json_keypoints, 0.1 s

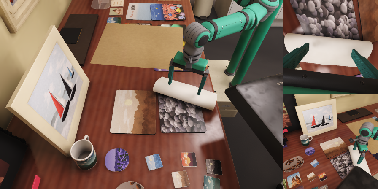R 35 474 92, 0 0 -100, 90 -43 0, 128. Camera 216 1123 799, 2 -65 -76, -100 -2 0
{"arm": {"points": [35.1, 474.3, 211.6, -31.6, 505.5, 91.4, 102.2, 442.3, 91.8]}}

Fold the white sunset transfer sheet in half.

{"arm": {"points": [34.9, 474.2, 210.4, -31.9, 505.3, 90.2, 102.2, 442.6, 90.6]}}
